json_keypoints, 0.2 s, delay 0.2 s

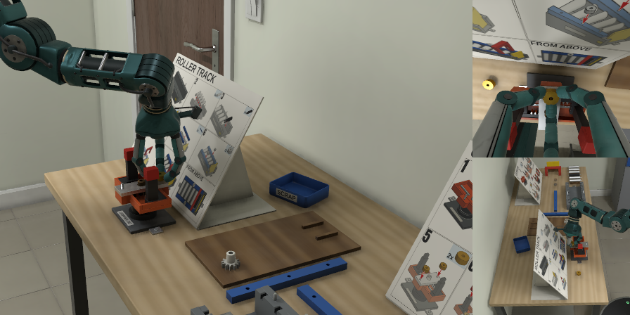R 307 -398 93, 0 -1 -100, -76 -65 1, 19, tips 0 -18 152, 16 9 151, -15 9 152. Base. Camera -606 -1254 646, 75 54 -38, 59 -81 1
{"arm": {"points": [307.1, -396.9, 213.1, 321.6, -385.0, 93.0, 291.8, -410.5, 93.2], "thumb": [0.0, -18.3, 151.8], "index": [15.9, 9.2, 151.5], "middle": [-14.7, 8.5, 151.8]}, "base": [0.0, 0.0, 0.000]}

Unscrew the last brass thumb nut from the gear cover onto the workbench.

{"arm": {"points": [307.9, -397.8, 214.0, 311.5, -385.9, 94.1, 303.3, -408.7, 94.0], "thumb": [0.0, -6.0, 145.9], "index": [1.3, 1.0, 143.5], "middle": [1.0, -0.8, 142.8]}, "base": [0.1, 0.0, 0.000]}
